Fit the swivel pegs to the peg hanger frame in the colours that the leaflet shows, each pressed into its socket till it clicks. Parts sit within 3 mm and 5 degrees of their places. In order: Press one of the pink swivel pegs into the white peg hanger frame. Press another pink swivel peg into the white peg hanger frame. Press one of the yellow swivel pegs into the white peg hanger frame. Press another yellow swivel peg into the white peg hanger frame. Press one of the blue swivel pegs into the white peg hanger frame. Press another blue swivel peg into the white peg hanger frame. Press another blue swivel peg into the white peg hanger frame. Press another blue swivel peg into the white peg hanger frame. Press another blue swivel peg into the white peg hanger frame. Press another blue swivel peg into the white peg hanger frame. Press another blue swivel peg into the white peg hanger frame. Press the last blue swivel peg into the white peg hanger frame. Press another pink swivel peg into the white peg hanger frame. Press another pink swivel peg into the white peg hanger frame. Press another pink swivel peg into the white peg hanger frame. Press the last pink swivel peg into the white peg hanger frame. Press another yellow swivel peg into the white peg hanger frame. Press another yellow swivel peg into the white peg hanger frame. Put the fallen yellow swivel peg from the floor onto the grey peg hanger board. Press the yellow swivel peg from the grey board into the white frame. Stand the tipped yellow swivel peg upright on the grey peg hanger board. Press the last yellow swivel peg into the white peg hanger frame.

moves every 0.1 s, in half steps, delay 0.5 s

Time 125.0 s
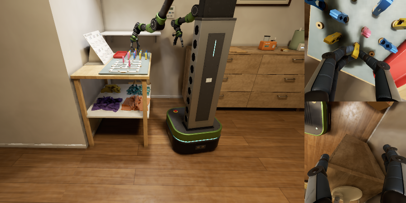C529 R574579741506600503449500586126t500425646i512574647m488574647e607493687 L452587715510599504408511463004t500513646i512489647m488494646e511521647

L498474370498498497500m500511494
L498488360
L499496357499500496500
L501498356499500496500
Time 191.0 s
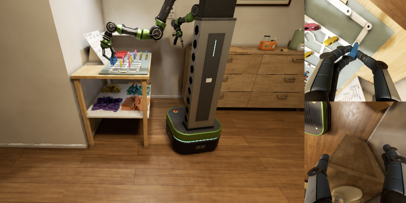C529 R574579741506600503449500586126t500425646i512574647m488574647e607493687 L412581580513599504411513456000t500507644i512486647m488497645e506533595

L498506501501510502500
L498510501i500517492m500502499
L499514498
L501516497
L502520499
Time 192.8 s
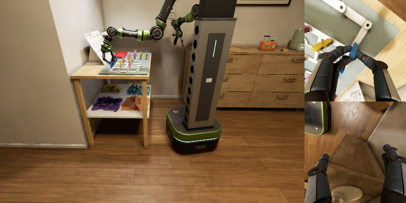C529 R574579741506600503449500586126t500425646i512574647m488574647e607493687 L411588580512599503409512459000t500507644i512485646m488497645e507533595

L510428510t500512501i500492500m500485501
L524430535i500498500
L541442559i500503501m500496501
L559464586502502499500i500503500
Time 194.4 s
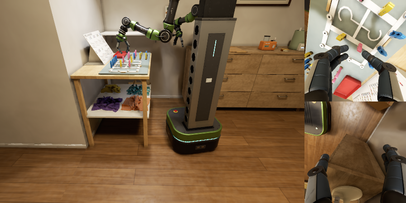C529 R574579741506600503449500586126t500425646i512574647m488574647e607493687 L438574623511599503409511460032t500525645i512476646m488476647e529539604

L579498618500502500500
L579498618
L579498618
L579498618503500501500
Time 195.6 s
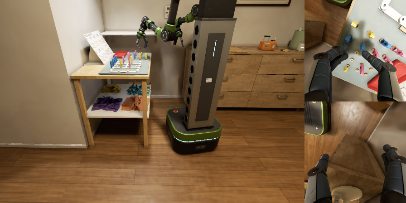C529 R574579741506600503449500586126t500425646i512574647m488574647e607493687 L476575681510599503408510462032t500525645i512476646m488476647e533538616

L504540499
L503522498
L503510498
L502504499
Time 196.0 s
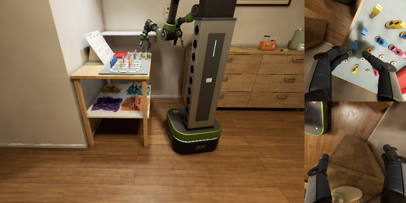C529 R574579741506600503449500586126t500425646i512574647m488574647e607493687 L481584690510599503408511462032t500525645i512476646m488476647e533538619

hold
hold
hold
Lt500497500i500504500m500504500
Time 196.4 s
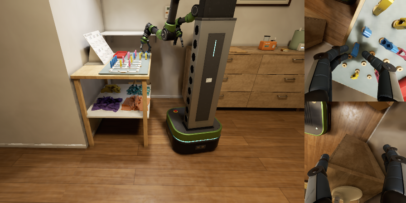C529 R574579741506600503449500586126t500425646i512574647m488574647e607493687 L482589690510599504408511463032t500525645i512476646m488476647e533538618

Lt500496500m500505500
Lt500496500i500504500m500505500
Lt500496500i500505500m500505500
Lt500496500m500505500
Lt500496500i500504500m500505500
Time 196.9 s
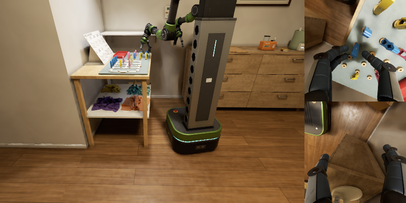C529 R574579741506600503449500586126t500425646i512574647m488574647e607493687 L481590690510599504408511463032t500525645i512476646m488476647e533538618

Lt500496500i500505500m500505500
Lt500496500m500505500
Lt500496500i500505500m500505500
Lt500496500i500505500m500505500
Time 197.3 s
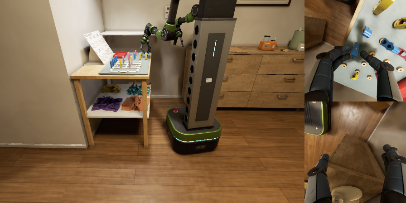C529 R574579741506600503449500586126t500425646i512574647m488574647e607493687 L481590690510599504408511463020t500519645i512482646m488483647e533538618

Lt500496500i500505500m500505500
Lt500501500i500499500m500505500
Lt500498499i500503499m500502499
Lt500492497i500508497m500505497
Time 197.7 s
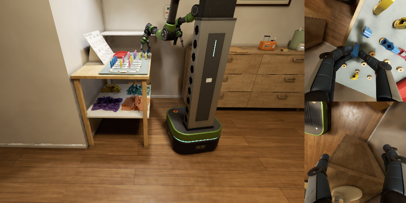C529 R574579741506600503449500586126t500425646i512574647m488574647e607493687 L481590690510599504408511463010t500514645i512487646m488489647e533538618

Lt500486494i500512495m500508495
Lt500486494i500513495m500508496
Li500514494
Lt500490496i500513495m500504499
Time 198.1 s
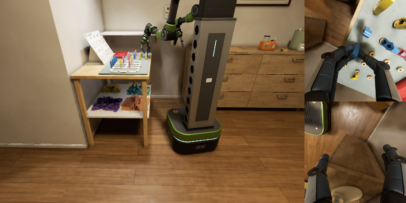C529 R574579741506600503449500586126t500425646i512574647m488574647e607493687 L481589690510599504408511463006t500513645i512488647m488494647e533538618

Lt500493497i500511496m500501500
hold
hold
hold
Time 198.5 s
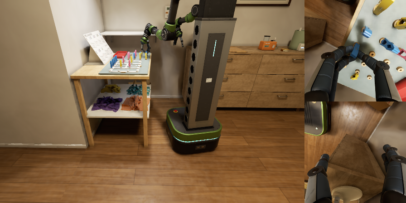C529 R574579741506600503449500586126t500425646i512574647m488574647e607493687 L481590690510599504408511463000t500510644i512488647m488497644e533538618

L501496497
L501494497
L502490499
L502480499
L502464499
L501432497
L502406492
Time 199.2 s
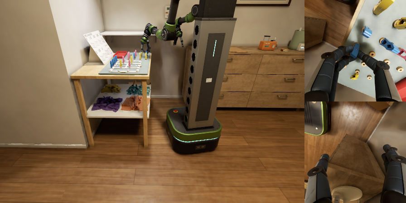C529 R574579741506600503449500586126t500425646i512574647m488574647e607493687 L481589690510599504408511463001t500510644i512488647m488497645e533538618

L496394473
L492402450500498500500t500492497i500512495m500502499
L484428414t500490496i500514494m500503499
L478456387499496498500t500489495i500515493m500504498
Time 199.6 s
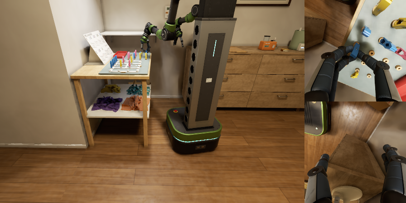C529 R574579741506600503449500586126t500425646i512574647m488574647e607493687 L481586690510599504408511463001t500510644i512488647m488497645e533538619

L474480367498496497500t500488495m500505498
L471492360498496497500i500516493
L472498357497496499500
L472498357497494499500
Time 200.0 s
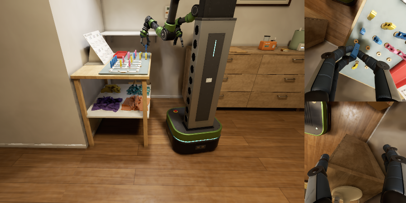C529 R574579741506600503449500586126t500425646i512574647m488574647e607493687 L481572687510599504408511462001t500510644i512488647m488497645e533538618

L473500356t500489495m500504498
L473504358499496498500
L475522372499496498500
L478542391
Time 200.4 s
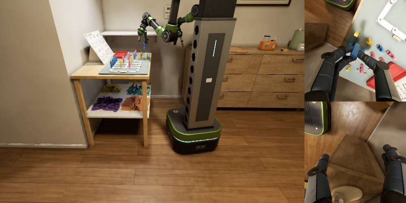C529 R574579741506600503449500586126t500425646i512574647m488574647e607493687 L475566664512599504409512460000t500510644i512488647m488499644e538540605

L487566424
L494578453498498501500
L499570477
L502552489
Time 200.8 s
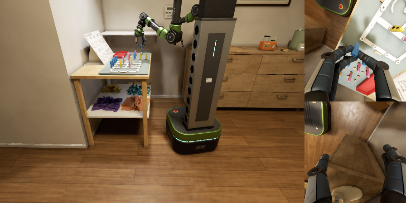C529 R574579741506600503449500586126t500425646i512574647m488574647e607493687 L471566643512599504410513458000t500510644i512488647m488500643e544540599

L502528496
hold
hold
hold
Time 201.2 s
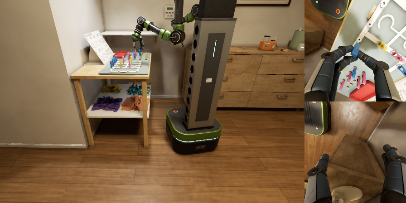C529 R574579741506600503449500586126t500425646i512574647m488574647e607493687 L468576629513599504411514457000t500510644i512488647m488500643e551540596

hold
L501508502497498502500
L499518503493496505500
L499524503
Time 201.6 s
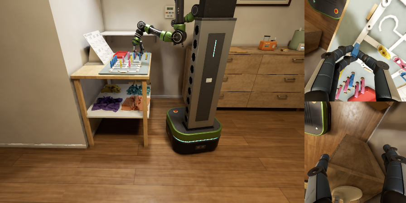C529 R574579741506600503449500586126t500425646i512574647m488574647e607493687 L468582628513599504411513456000t500510644i512488647m488500643e553540595

L500526500497496502500
L502528499t500490496
L503528498
L503524498
hold
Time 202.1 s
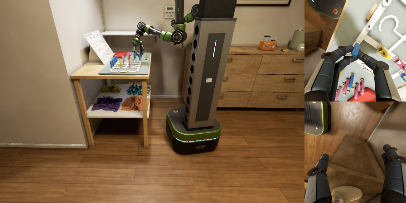C529 R574579741506600503449500586126t500425646i512574647m488574647e607493687 L468584628512599502411511455000t500510644i512488647m488500643e552540594

L502512499
hold
hold
L503508498t500496498i500508497m500501499
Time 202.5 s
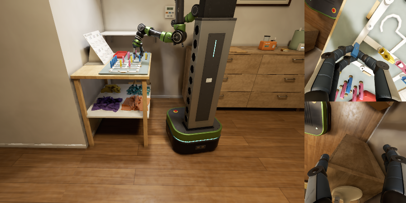C529 R574579741506600503449500586126t500425646i512574647m488574647e607493687 L468588628511599501412510453000t500509644i512488647m488500643e552540594

L503504498t500501500i500501500m500501500
L503502498t500502500i500499500m500498500
L502496499t500503500i500498500m500497500
L502482499t500503500i500497500m500495500
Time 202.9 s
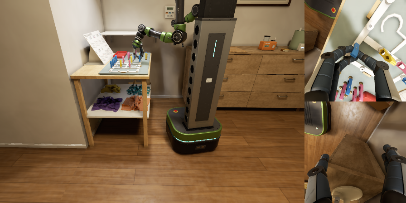C529 R575579741506600503449500586126t500425646i512574647m488574647e607493687 L468588628511599501412510453000t500509644i512488646m488500643e552540594

L502466499t500509501i500493500m500486502
L501444502t500512502i500489500m500481503
L502428511t500510501i500493500m500483502
L501430540500504500500
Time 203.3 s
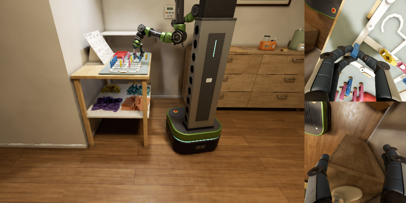C529 R574579741506600503449500586126t500425646i512574647m488574647e607493687 L468589628511599501412510453001t500511644i512486647m488500643e552540594

L499444573503506501500m500495501
L498464606503506501500m500497501
L498482628503506501500
R503498498 L499492639503508501500
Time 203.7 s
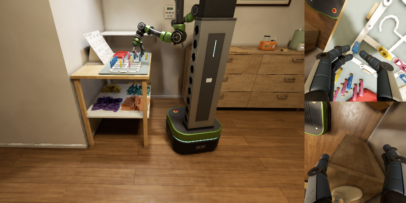C529 R574579741506600503449500586126t500425646i512574647m488574647e607493687 L468583629511599501412510453023t500521645i512478647m488484646e552540595

L500498641504508499500
L499500639506508501500
L499508629506508501500
L501526607
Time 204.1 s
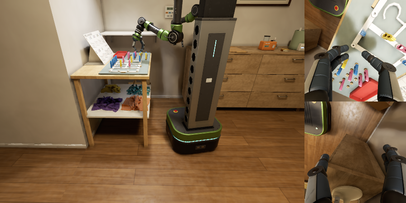C529 R574579741506600503449500586126t500425646i512574647m488574647e607493687 L467575641510599501411510456031t500524645i512476647m488477647e546540598

L501546579503504501500
L500560546
L502566520
L502556506
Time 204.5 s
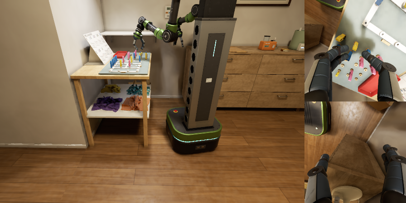C529 R574579741506600503449500586126t500425646i512574647m488574647e607493687 L466575667510599503409510461031t500524645i512476647m488477647e533539610

L502540499
L503524498
hold
L502504499
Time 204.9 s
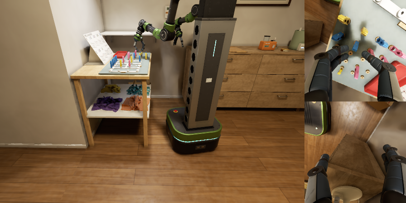C529 R574579742506600503449500586126t500425646i512574647m488574647e607493687 L466584677510599503408511462031t500524645i512476647m488476647e530538615

L502500499
hold
hold
Lt500496501i500505500m500505500
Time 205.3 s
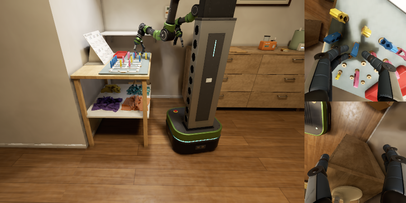C529 R574579741506600503449500586126t500425646i512574647m488574647e607493687 L466589678510599503408511462031t500524645i512476647m488477647e531538615

hold
Lt500496500i500505500m500505500
Lt500494500i500506500m500505500
Lt500494500i500505500m500505500
Lt500495500i500506500m500505500
Lt500494500i500506500m500505500
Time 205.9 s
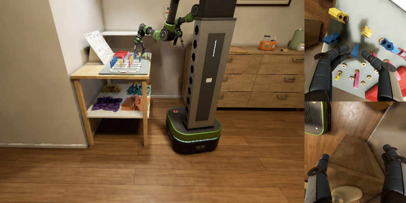C529 R574579741506600503449500586126t500425646i512574647m488574647e607493687 L466590678510599504408511462030t500524645i512477647m488477647e531538615

Lt500494500i500506500m500505500
Lt500494500i500506500m500505500
Lt500500499i500501499m500506499
Lt500501499m500506500
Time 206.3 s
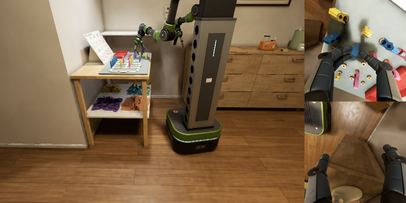C529 R574579741506600503449500586126t500425646i512574647m488574647e607493687 L466590678510599504408511462016t500517646i512484647m488484647e531538615

Lt500497499i500504499m500501500
Lt500490497i500508498m500503498
Lt500485494i500512496m500506496
Lt500484492i500516493m500509495
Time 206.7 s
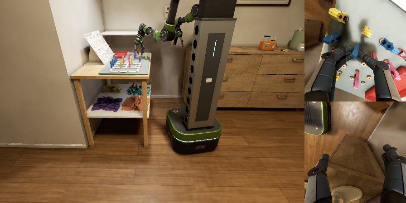C529 R574579741506600503449500586126t500425646i512574647m488574647e607493687 L466590678510599504408511462006t500512646i512488648m488490647e531538615

Lt500485493
L502496499t500486494i500517493m500506498
L502494499t500491496i500514494m500502499
L502484499
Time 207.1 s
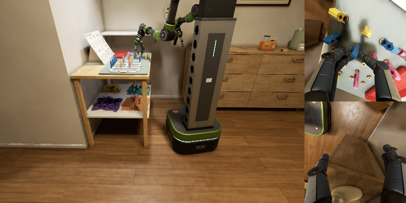C529 R574579741506600503449500586126t500425646i512574647m488574647e607493687 L466590678510599504408511462004t500511646i512488648m488494646e531538615

L502472499m500502499
L501446497
L502416496
L502396482
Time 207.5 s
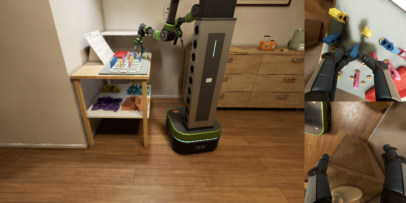C529 R574579741506600503449500586126t500425646i512574647m488574647e607493687 L466590678510599504408511462000t500509645i512488648m488496644e531538615

L502394457
L504416424499498498500t500489495i500515494m500503499
L504446390499496498500t500488494i500516493m500504498
L506472367499496498500t500486494i500517493m500505498
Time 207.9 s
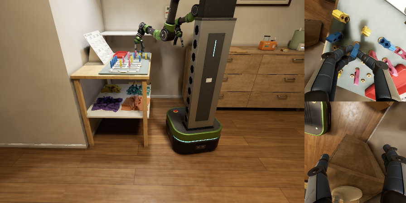C529 R574579741506600503449500586126t500425646i512574647m488574647e607493687 L466584678510599504408511462001t500509645i512488648m488496645e531538615

L505488356499496498500i500518492
L506494353499496498500
L504498351499494498500
L506498350
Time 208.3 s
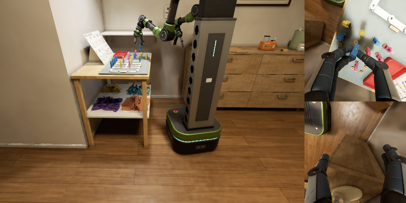C529 R574579742506600503449500586126t500425646i512574647m488574647e607493687 L466569670510599504408511462001t500509645i512488648m488496645e532539612

L506500350496496498500
L506510357496496498500
L505530373
L505554402497496499500
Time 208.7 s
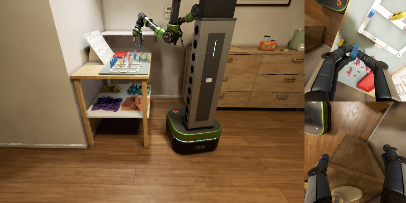C529 R574579741506600503449500586126t500425646i512574647m488574647e607493687 L466566647511599504409512460000t500509645i512488648m488496645e541540601

L503576434
L504578463
L503564483
L503540493
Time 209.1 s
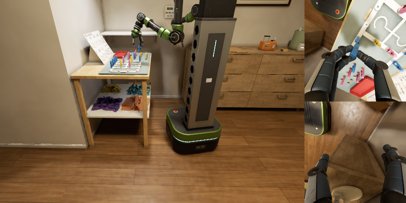C529 R574579741506600503449500586126t500425646i512574647m488574647e607492687 L467567623512599504411513457000t500509645i512488648m488496645e552540596

L503520498t500489495i500517492m500502499
Lt500491496i500515493m500501500
hold
hold
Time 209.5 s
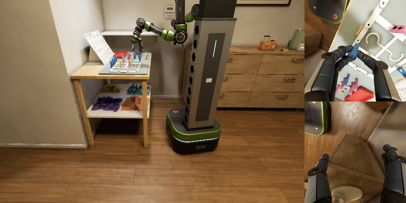C529 R574579741506600503449500586126t500425646i512574647m488574647e607492687 L467579612513599503411513456000t500509645i512488648m488496645e558539595

L501508497500498500500
L501518497501496497500
L501524497
L501524497
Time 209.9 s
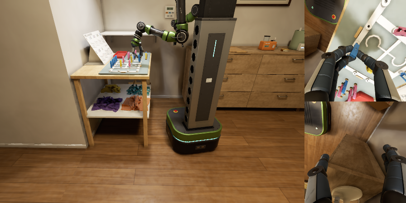C529 R574579741506600503449500586126t500425646i512574647m488574647e607492687 L467583612513599503411513456000t500509645i512487648m488496645e558539595

L502526499
L503528498
L503524498i500516493m500502499
Lt500490496i500518493m500503499
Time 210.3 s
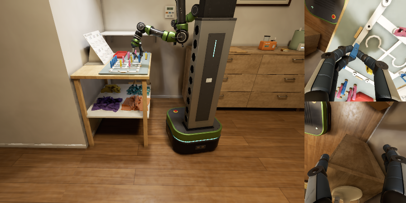C529 R574579741506600503449500586126t500425646i512574647m488574647e607492687 L467584612513599503412513455001t500509645i512487647m488495645e558539595

Lt500489495i500519492m500504498
Lt500488495m500505498
L504510499
Li500518492
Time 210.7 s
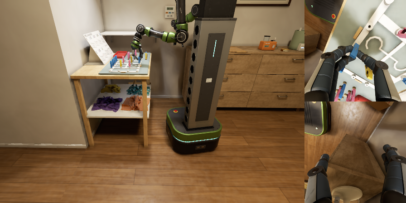C529 R574579741506600503449500586126t500425646i512574647m488574647e607492687 L467588612514599503412514454000t500509645i512487647m488495645e558539595

Lt500494498i500509497m500502499
L503506498t500500499i500501500m500499500
L503504498t500502500i500499500m500498500
L503500498t500503500i500498500m500497500
L503492498t500504500i500497499m500496500
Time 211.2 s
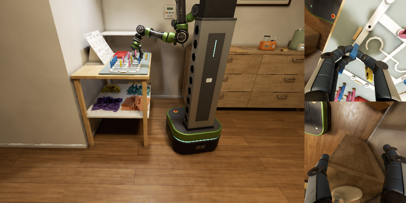C529 R575579741506600503449500586126t500425646i512574647m488574647e607492687 L467589612513599503412513454000t500508644i512487647m488496645e558539595

L503478498t500509501i500493500m500489501
L503458501t500513501i500489500m500484502
L502436503i500493500
L506428520m500491501
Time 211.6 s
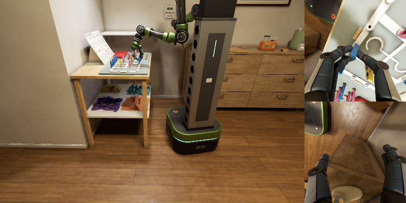C529 R574579741506600503449500586126t500425646i512574647m488574647e607492687 L467589612514599503412514454003t500510644i512485647m488495645e558539595

L512434545500502500500
L519450577501504502500t500501500
L524470605501506502500i500501500
L528484622
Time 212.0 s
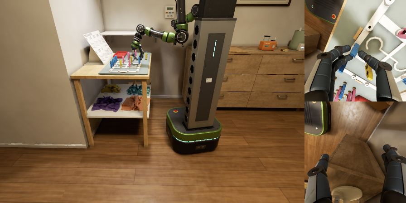C529 R574579741506600503449500586126t500425646i512574647m488574647e607492687 L467586612514599503412514454019t500518645i512479647m488485646e558539595

L531494629501504502500
L531498634501504502500
L531498634504506502500
L531498634504506502500
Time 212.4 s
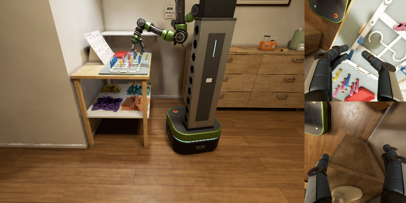C529 R574579741506600503449500586126t500425646i512574647m488574647e607492687 L469575620513599503411513455031t500524645i512476647m488477647e554540594

L533498633504506502500
L531502629
L529508626503504501500
L525522607503504501500
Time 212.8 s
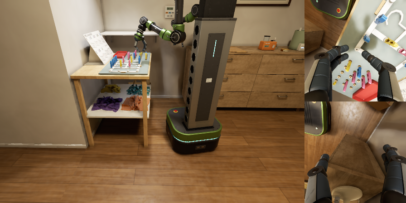C529 R574579741506600503449500586126t500425646i512574647m488574647e607492687 L473574641512599502410511458031t500525645i512476647m488476647e547540596

L520540581
L515556550
L510564525
L506558508
